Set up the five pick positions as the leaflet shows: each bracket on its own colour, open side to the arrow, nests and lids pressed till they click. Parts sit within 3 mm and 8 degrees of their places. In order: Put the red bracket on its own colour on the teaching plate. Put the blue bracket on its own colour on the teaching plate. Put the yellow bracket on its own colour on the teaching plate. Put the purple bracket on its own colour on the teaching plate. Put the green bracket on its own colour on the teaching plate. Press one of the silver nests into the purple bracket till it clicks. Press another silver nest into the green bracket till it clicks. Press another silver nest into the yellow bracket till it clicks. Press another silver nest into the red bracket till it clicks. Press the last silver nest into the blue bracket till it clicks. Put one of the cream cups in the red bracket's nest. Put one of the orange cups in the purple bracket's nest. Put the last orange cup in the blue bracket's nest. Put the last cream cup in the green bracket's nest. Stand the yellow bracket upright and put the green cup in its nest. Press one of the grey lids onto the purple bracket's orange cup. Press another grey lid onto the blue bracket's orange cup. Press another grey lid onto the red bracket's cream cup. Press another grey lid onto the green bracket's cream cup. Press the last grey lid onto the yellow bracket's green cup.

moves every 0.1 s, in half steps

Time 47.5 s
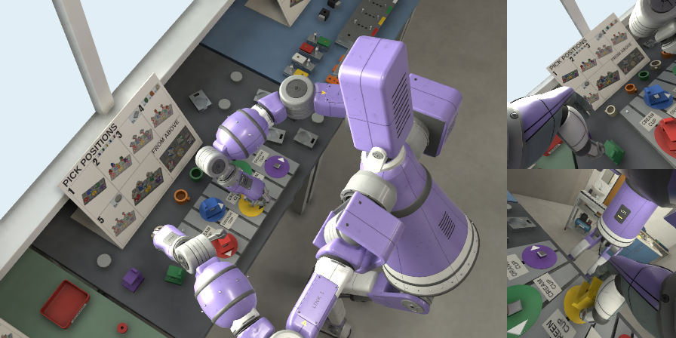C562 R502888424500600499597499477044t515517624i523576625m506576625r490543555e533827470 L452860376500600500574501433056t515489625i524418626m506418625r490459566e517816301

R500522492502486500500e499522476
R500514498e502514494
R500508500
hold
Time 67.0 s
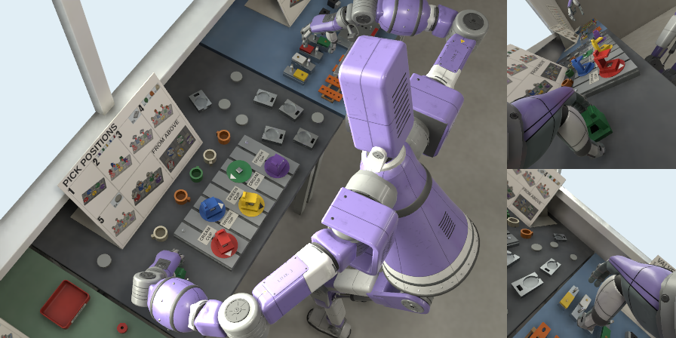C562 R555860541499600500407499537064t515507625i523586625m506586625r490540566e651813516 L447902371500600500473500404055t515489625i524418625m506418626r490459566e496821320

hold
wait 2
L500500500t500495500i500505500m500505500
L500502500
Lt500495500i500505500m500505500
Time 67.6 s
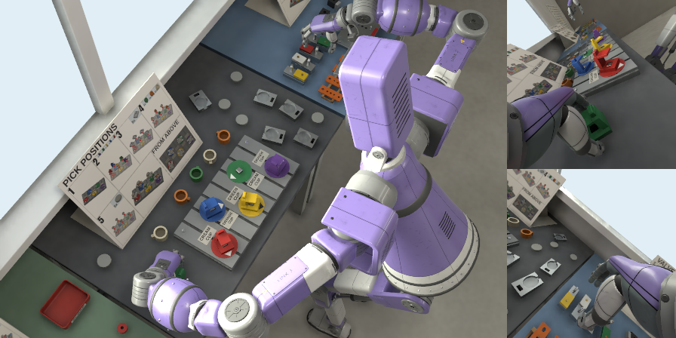C562 R555860541499600500407499537064t515507625i523586625m506586625r490540566e651813516 L447902371500600500473500404048t515485625i524422625m506422626r490459566e496821320

Lt500496500i500505500m500505500
Lt500496500i500505500m500505500
Lt500496500i500505500m500505500
Lt500495500i500505500m500506500
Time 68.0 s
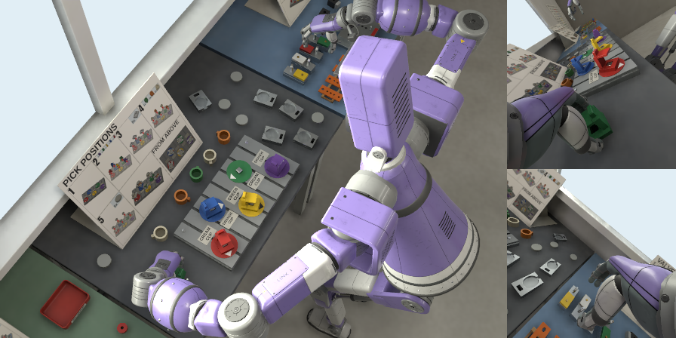C562 R555860541499600500407499537064t515507625i523586625m506586625r490540566e651813516 L447902371500600500473500404039t515482625i524428626m506428626r490459566e496821320

Lt500493499i499503500m500503499
Lt501480495i499508498m500508497r500500498
Lt503468490i498514496m499514494r500500497
Lt503466489i498516496m499516494
Lt503466488i498518495m499518493r500500497
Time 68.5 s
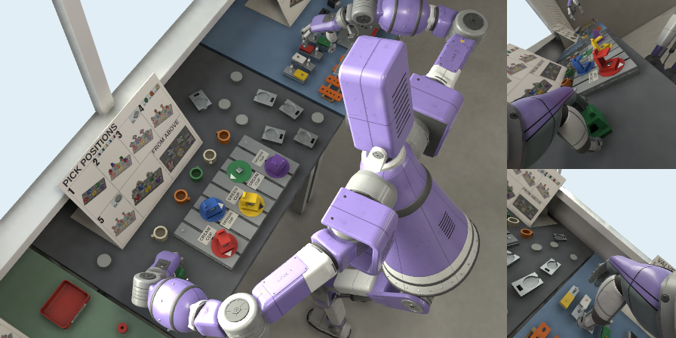C562 R555860541499600500407499537064t515507625i523586625m506586625r490540566e651813516 L447902371500600500473500404036t515479624i524428625m506428625r490459563e496821320

L500498502t503466489r500500497
L500488502
L500474500r500500497
L500456500
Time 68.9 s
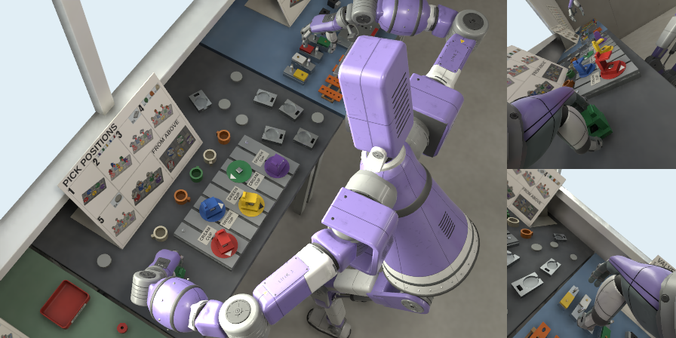C562 R555860541499600500407499537064t515507625i523586625m506586625r490540566e651813516 L447899371500600500473500404036t515479624i524428625m506428625r490459559e496821320

L500438500
L502420498m500517494r500499498
L504408502
L511412521500492500500
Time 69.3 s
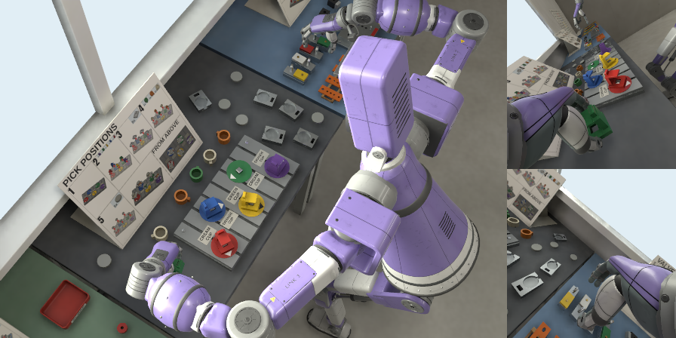C562 R555860541499600500407499537064t515507625i523586625m506586625r490540566e651813516 L448881372500600500474500403036t515479624i524428625m507428625r490458557e500817315

L522424543500484500500r500499499
L538450574500474498500
L551478595500466498500
L559494607500462500500
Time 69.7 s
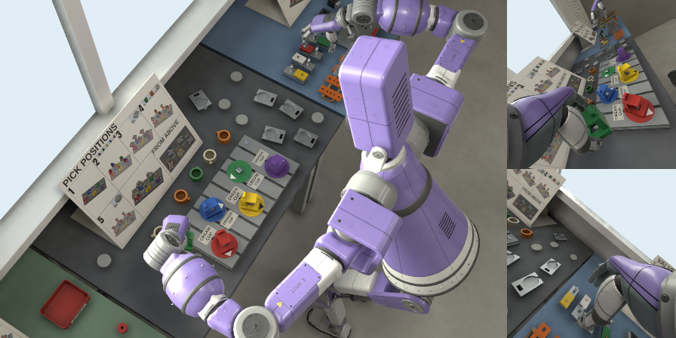C562 R555860541499600500407499537064t515507625i523586625m506586625r490540566e651813516 L456872388500600499495499400036t515479624i524428625m507428625r490458556e502815312

L561500607500462500500e488492507
L562502607502460500500e479490521
L561502607502460500500e468492534
L561504607502462500500e455492552
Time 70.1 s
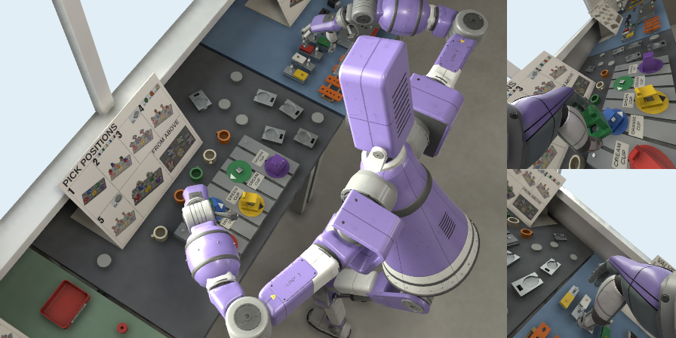C562 R555860541499600500407499537064t515507625i523586625m506586625r490540566e651813516 L469873411500600499524499403036t515479624i524428625m507428625r490458556e498814317

L562502611502462500500
L560504609502462500500
L558506611502460500500
L558506611502460500500e441504631
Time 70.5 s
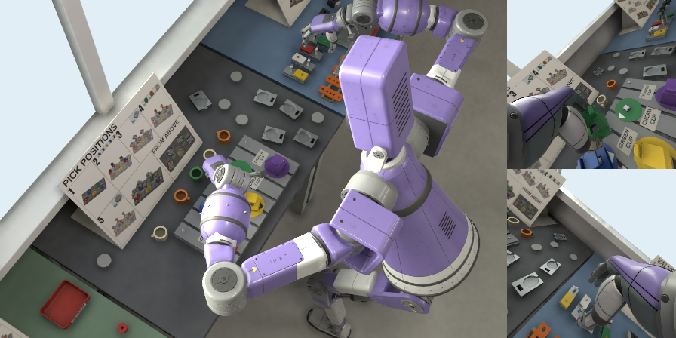C562 R555860541499600500407500537064t515507625i523586625m506586625r490540566e651813516 L482874435500600499550499413036t515479624i524428625m507428625r490458556e486813336

L561510607502460500500e452510648
L552532587502468500500e469520627
L539552564502476500500
L522562533500486500500
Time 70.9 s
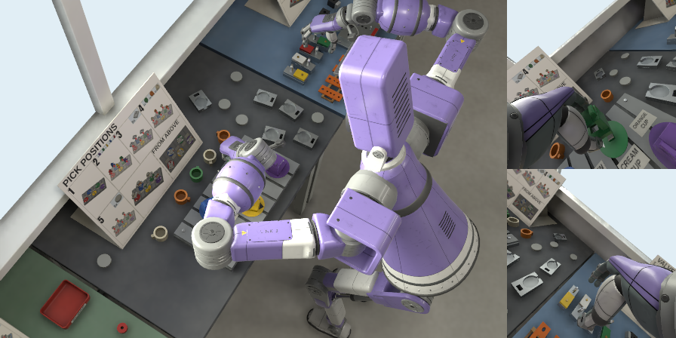C562 R555860541499600500407499537064t515507625i523586625m506586625r490540566e651813516 L492882452500600500567500426036t515479624i524428625m507428625r490458556e478817363

L507558510
L500544500
L500530498
L502518498
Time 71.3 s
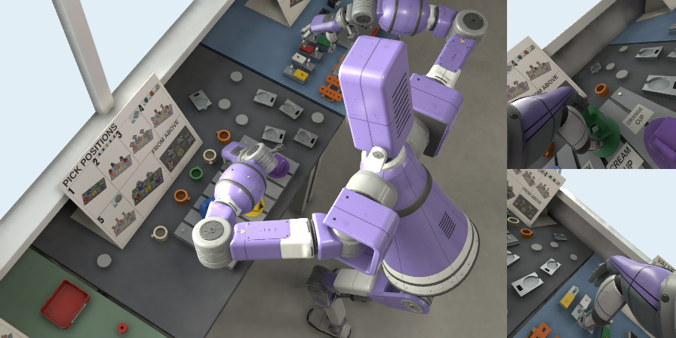C562 R555860541499600500407499537064t515507625i523586625m506586625r490540566e651813516 L493891452500600500568500427036t515479624i524428625m507428625r490458556e479824366

L502508500t504466488r500499499
L500502500
hold
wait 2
L500500498502500498500
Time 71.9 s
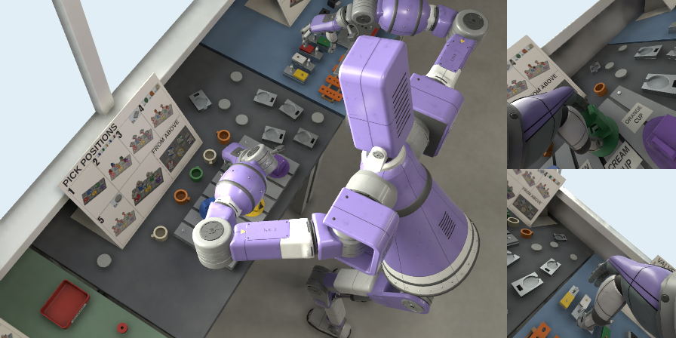C562 R555860541499600500407499537064t515507625i523586625m506586625r490540566e651813516 L493891452500600500568500426036t515479624i524428625m507428625r490457556e479825366

L498500496504502494500
L498504496506502494500
L500508498
L502510498
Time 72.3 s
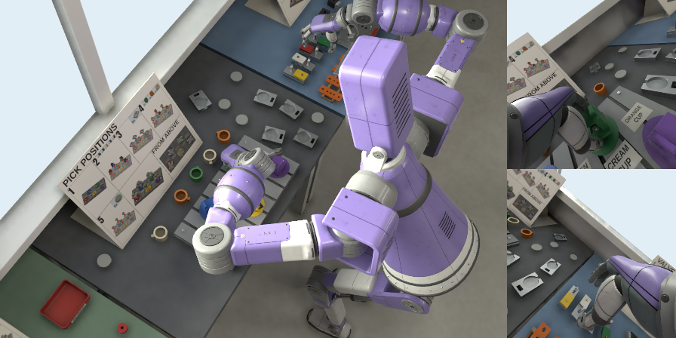C562 R555860541499600500407499537064t515507625i523586625m506586625r490540566e651813516 L493892451503600503567500426036t515479624i524428625m507428625r490457556e479826363

L502510500
L500508500
L500510500
L500510500
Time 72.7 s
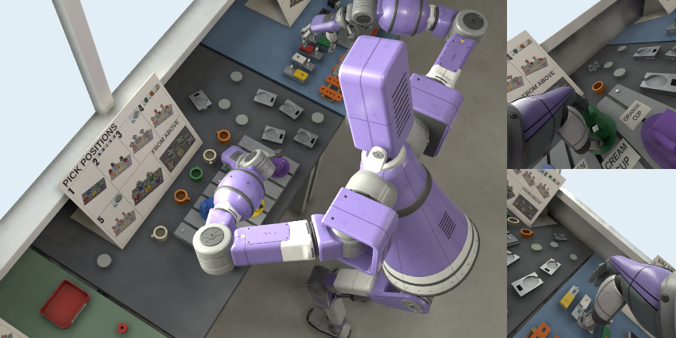C562 R555860541499600500407499537064t515507625i523586625m506586625r490540566e651813516 L493894451503600503567500426036t515479624i524428625m507428625r490457556e479827364

L500510500e500498504
L500506500
hold
hold
L500500500t502482496i499509498m499509498
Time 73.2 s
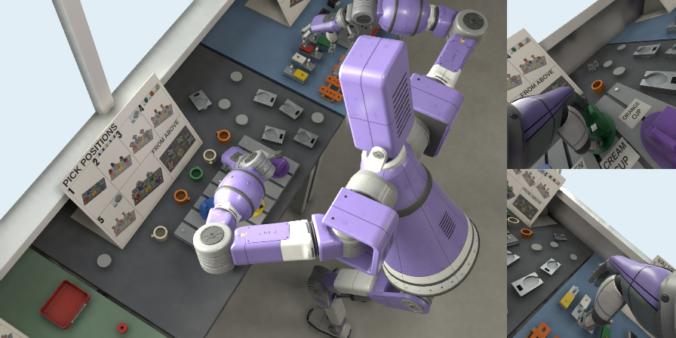C562 R555860541499600500407499537064t515507625i523586625m506586625r490540566e651813516 L493896451503600503567500426036t515479624i524428625m507428625r490457556e479827364

L500498500t500501500i500501500m500501500
L502496500i500499500m500499500
L502496500t500501500i500498500m500498500
L502494500t500501500i500498500m500498500
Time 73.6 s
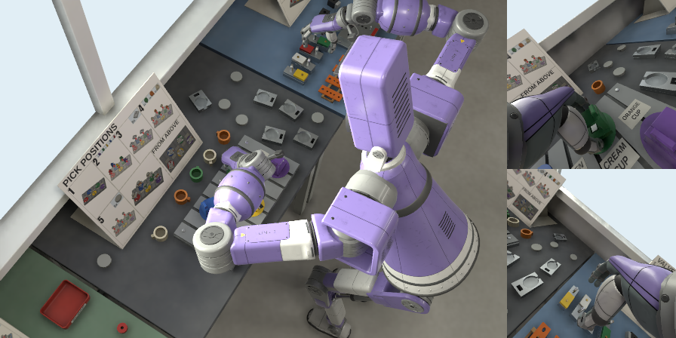C562 R555860541499600500407499537064t515507625i523586625m506586625r490540566e651813516 L493895451503600503567500426041t516482624i524426625m507426626r490457556e479827364

L500492500t500502500i500498500m500498500
L498486500t500508500i500492500m500492500r500502504
L498476500t500512500i500487500m500488500r500503506
L500458502t500515500i500484500m499484500r500502507
